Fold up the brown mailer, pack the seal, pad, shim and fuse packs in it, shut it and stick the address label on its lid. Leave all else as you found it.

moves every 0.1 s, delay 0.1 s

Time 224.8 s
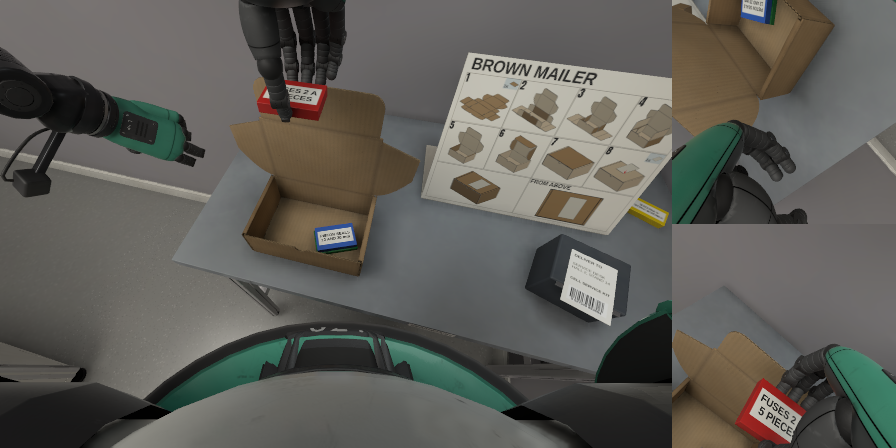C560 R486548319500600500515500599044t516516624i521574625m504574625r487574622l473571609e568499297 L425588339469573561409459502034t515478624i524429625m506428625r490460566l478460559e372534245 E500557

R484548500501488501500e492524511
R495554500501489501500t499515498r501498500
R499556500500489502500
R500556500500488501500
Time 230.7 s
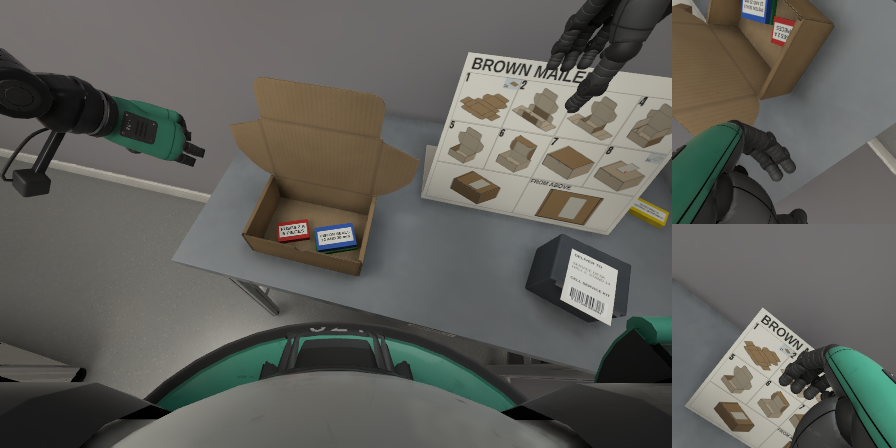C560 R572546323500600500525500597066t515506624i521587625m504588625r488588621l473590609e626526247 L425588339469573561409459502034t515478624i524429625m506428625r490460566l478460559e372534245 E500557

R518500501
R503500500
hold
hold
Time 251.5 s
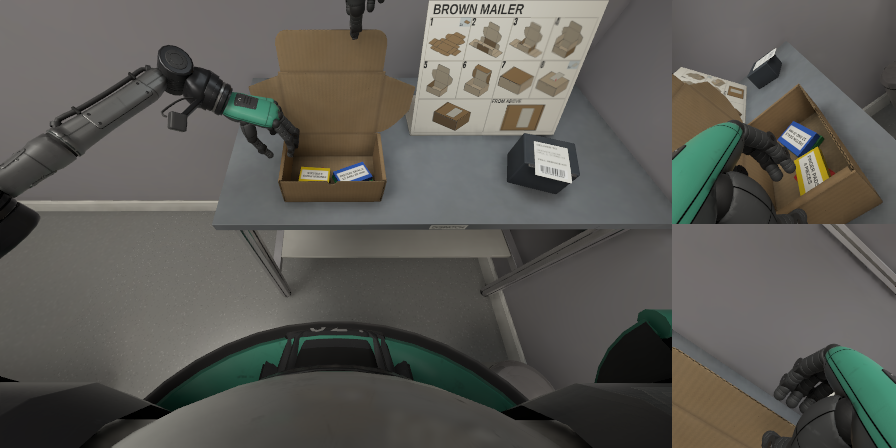C560 R510550373500594535501465594031t515524624i521569625m504570625r488570622l472572609e587510295 L470605355524597500403524501034t515478624i524429625m506428625r490460566l478460559e399560284 E500557

R500518506t500505500i500498500m500499500 L500524500
R499523508t500501500m500498500 L500531499
R500521508t500503500m500499500 L500528500
R500513505t501506499i500496500m500498500r500495500l500495500 L500518500
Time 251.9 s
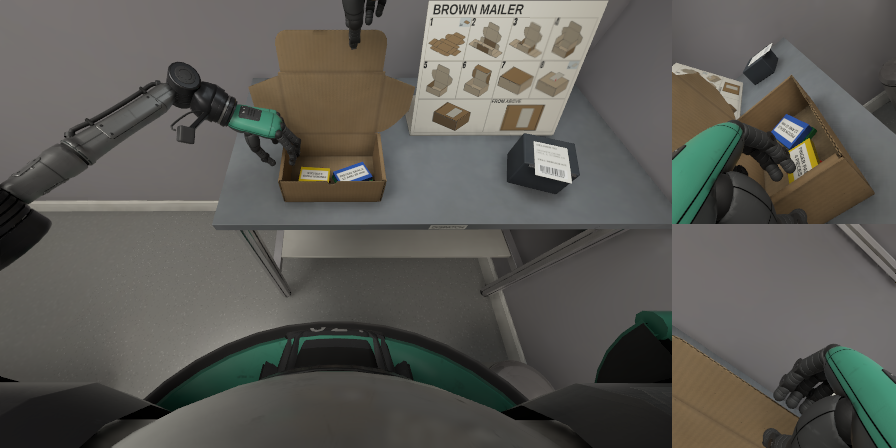C560 R510556375500594534501466594027t515527624i521568625m504569625r488569622l472570609e586512296 L470613355524597500403524502034t515478624i524429625m506428625r490460566l478460559e400563284 E500557

Rt500501500i500499500m500499500r499500500l500499500
R500500499t500498500i500501500l500501500
Rt499499501i500498500m500498500r500497500l500497500 Lt500498500i500502500m500502500
Rt500502500i500496500m500496500l500495500 Lt500495500i500504500m500504500
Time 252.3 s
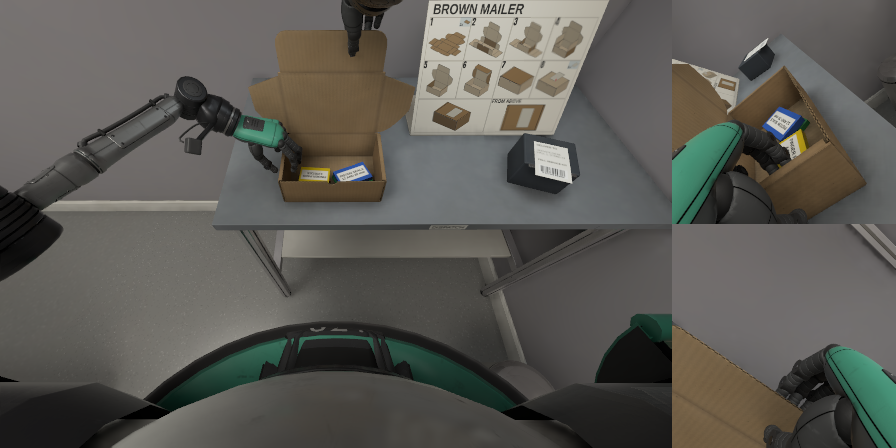C560 R510560376500594535501465594024t515528624i521566625m504567625r487568622l472569609e585514297 L470617355524597500403524501034t515478624i524429625m506428625r490460566l478460559e402565284 E500557

Rt500504500i500495500m500496500r500495500l500495500
Rt500504500i500495500m500495500r500495500l500495500 Lt500496500i500504500m500504500
Rt500503500i500495500m500495500r500495500l501500500 Lt500496500i500504500m500504500
Rt500503500i500495500m500495500r500495500l500501500 Li500504500m500504500
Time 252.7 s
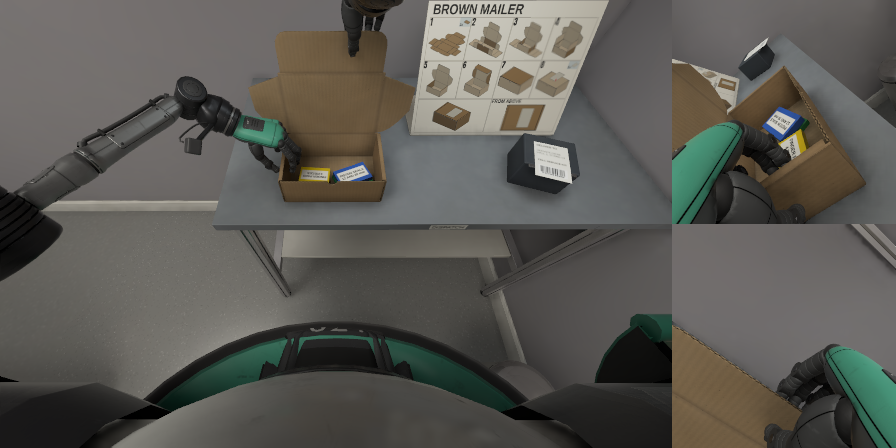C560 R510560376500594534501466594016t515531624i521561625m504563625r487562622l472563609e585514297 L470617355524597500403524501025t515473624i524433625m506433625r490460566l478460559e402565284 E500557

Rt500504500i500495500m500495500r500495500l500502500 Lt500496500i500504500m500504500
Ri500495500m500495500r500495500 Lt500497500i500504500m500504500
Rt500504500i500495500m500495500r500494500 Lt500496500i500504500m500504500
Rt500504500i500495500m500495500 Lt500496500i500505500m500504500
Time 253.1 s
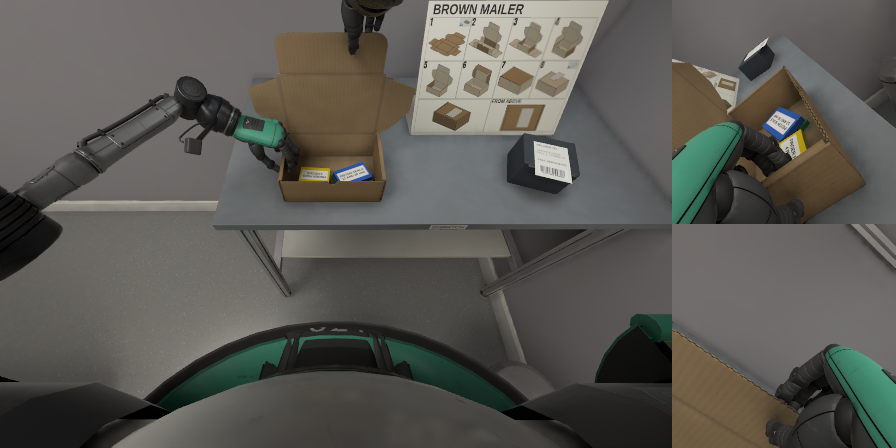C560 R510560376500594535501465594006t515535624i521555626m504556625r487556622l472564609e585514297 L470617355524597500403524501016t515469624i524438625m506438625r490460566l478460559e402565284 E500557

Rt500504500m500496500 Lt499496500i500505500m500504500
Rt500503499i500497499m500500499 Lt499496500i499500500m500505500
Rt501510496i499494497m500499499r500497499l500499500 Lt500496500m500499500
Rt501516494i499491496m500498498 Lt500497499i499504499m500501499
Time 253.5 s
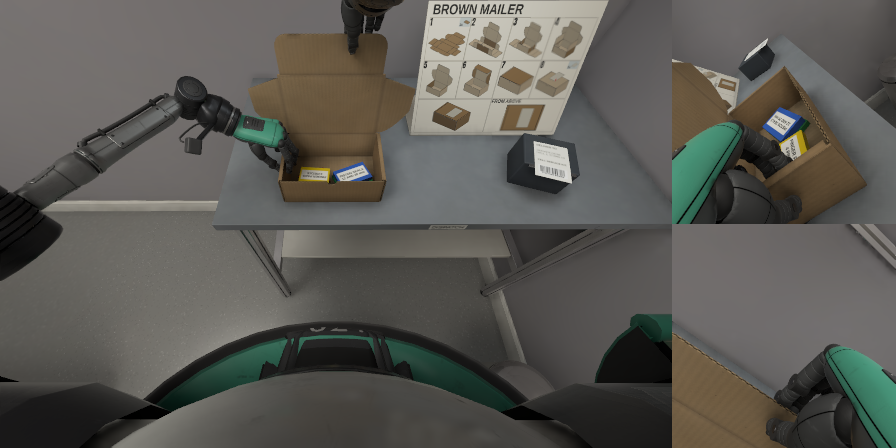C560 R510560376500594534501466594001t515536625i521552626m504552625r487552622l472564609e585514297 L470617355524597500403524501008t515465624i524441626m506442626r490460566l478460559e402565284 E500557

Rt501516494m500497498r501496498 Lt501491497i499508498m500505497r500500498l501500499
R500499500t501516494i499491496m500496498l501499500 Lt502486495i498511497m500509496r500500497l501500497
Lt502485494r500500497
Lt502485494i498510496m499508496r500500497l500500498
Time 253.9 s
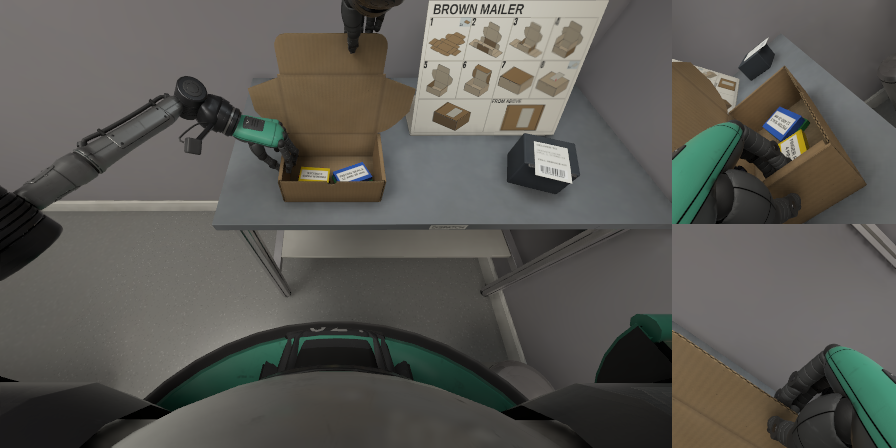C560 R510560376500594534501466594000t515538624i521551625m504552624r487552622l472563609e585514297 L470617355524597500403524501006t515463624i524443626m507442625r490460565l479460558e402565284 E500557

Rr500497499l500499500 Lm499508497r500500497l500500498
Lr500500497l500500498
Li499509497r500500497l501499498
hold
Lr500499497l500499498
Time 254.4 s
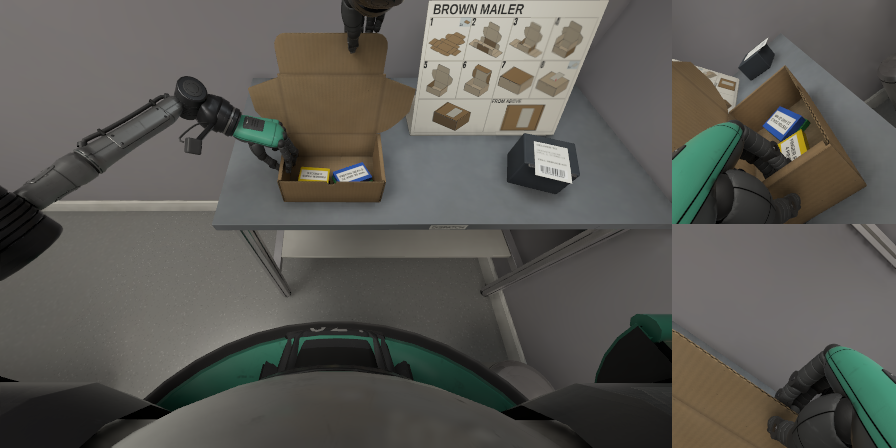C560 R510560376500594534501466594000t515538624i521551625m504552625r487552622l472562609e585514297 L470617355524597500403524501005t515463624i524443625m506443625r490460560l479460554e402565284 E500557

R500498499
hold
Lr500499499l500499498
R500498500m501497499r501496498l500499500
hold
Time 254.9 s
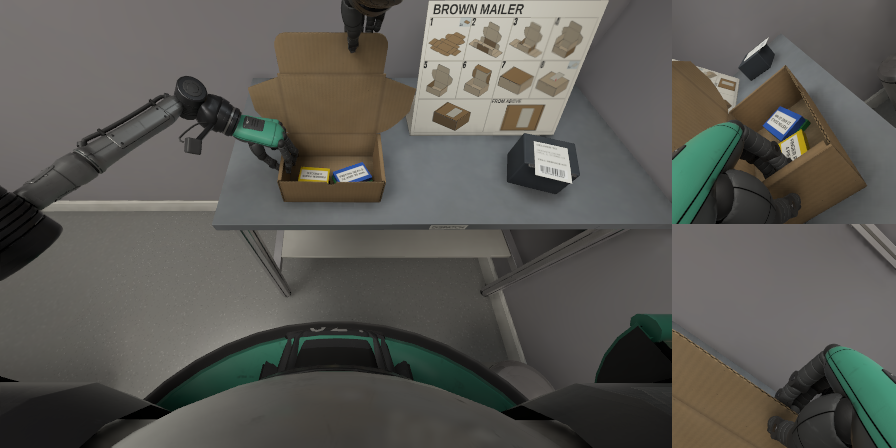C560 R510560376500594534501466594000t515538624i521551625m504552625r487552622l472562609e585514297 L470617355524597500403524501005t515463624i524443626m506443625r490459557l478458551e401565284 E500557

Lt501485495r499499499
hold
R500500496503501500500
R501501489507501500500
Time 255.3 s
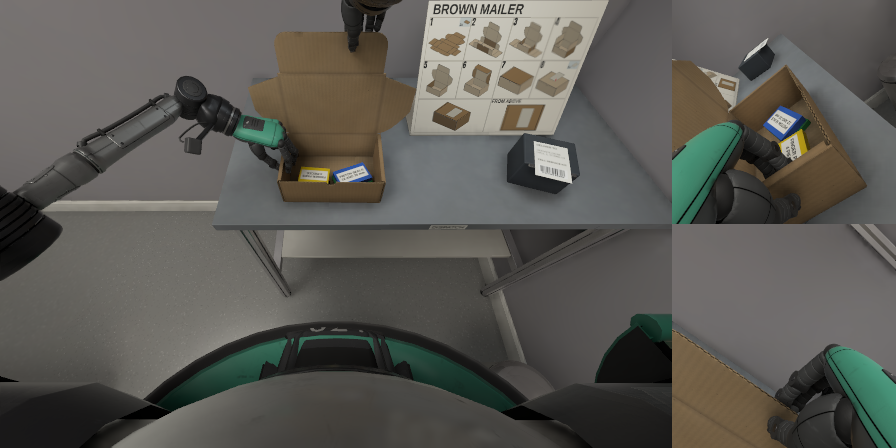C560 R510560376500594535501465594000t515538624i521551625m504552625r487552622l472561609e585514297 L470617355524597500403524501005t515463624i524443625m506443625r490458556l478458551e401565284 E500557

R501502484511500500500
R500503485512500500500e508503497
R500504488512500500500e503503499
R499504490512500500500e502504500 Le498497501
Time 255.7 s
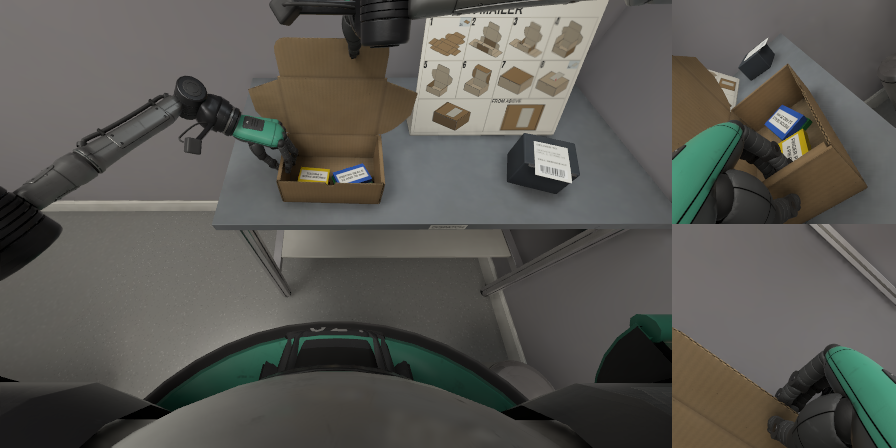C560 R510560371501588548501452588000t515538624i521552625m504552625r487552622l472561609e588514296 L470617355524597500403524501005t515463624i524444625m506443625r490458556l478458551e401565284 E500557

R500506491513500500500e502508501
R500509493516500500500e500511503
R500512495517501500500e497514506
R500515496518501500500e493515506
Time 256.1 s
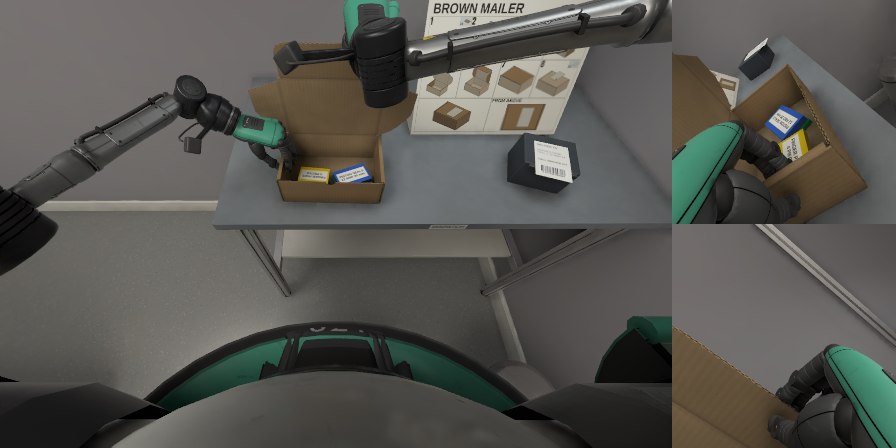C560 R510561369501575566500434575000t515539623i521553626m504552625r487553622l472561609e589517296 L470617355524597500403524501005t515463624i524444625m506443625r490458556l478458551e401564284 E500557

R500519500517500500500
R501524505515500500500t501513496i499488496m500495498l500499500
R501527509514501500500 Lt503484494i498508497r500499500
R501527511513501500500t502509497i499486495m500493497r501493497
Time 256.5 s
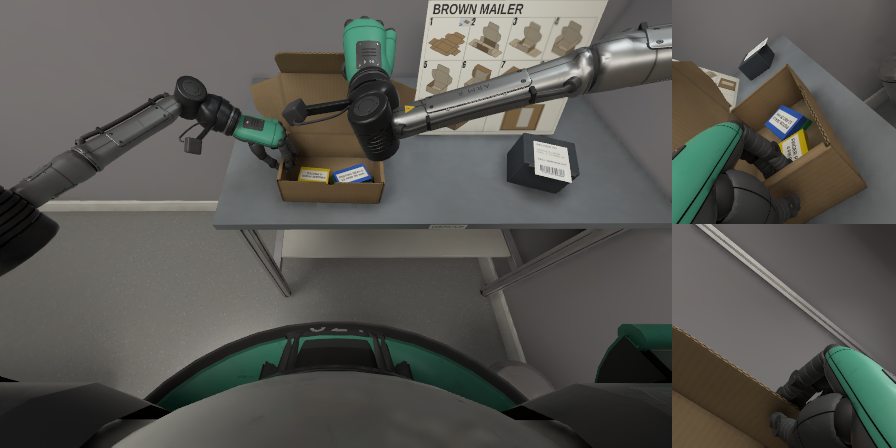C560 R509565369500557582500418557000t515542623i521554626m504554626r487554623l472561609e586523299 L470617355524597500403524501005t514463624i524444625m506443625r490458556l478458551e401564285 E500557

R501525512513501500500e484521508
R501524513512500500500e483520507
R500524514512500500500t502513495i499489495m501495497r501496498l501499500e483521506
R500523514512501500500e483525505
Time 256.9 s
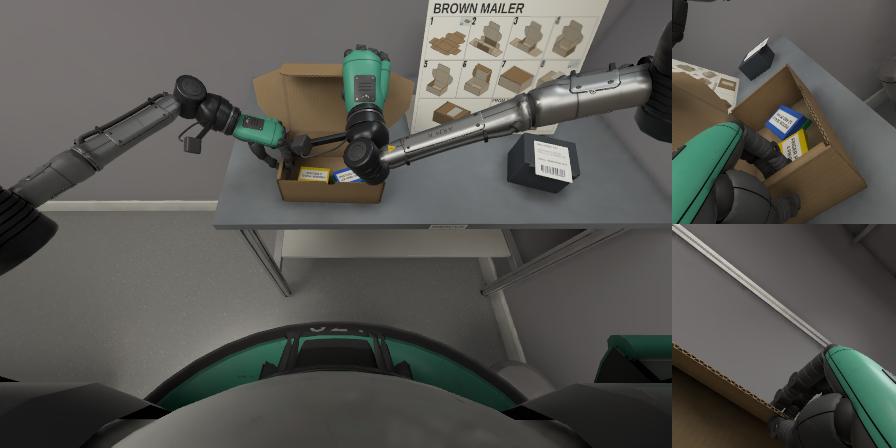C560 R510573374500540591500409540000t515538624i521552626m504553625r487552622l472560609e581531301 L470617355524597500403524501005t515463624i524444625m506443625r490457556l478458550e401564284 E500557

R500526516513501500500e484536502
R500531519515501500500e483548498
R500521510e492535496
R500499491495500500500
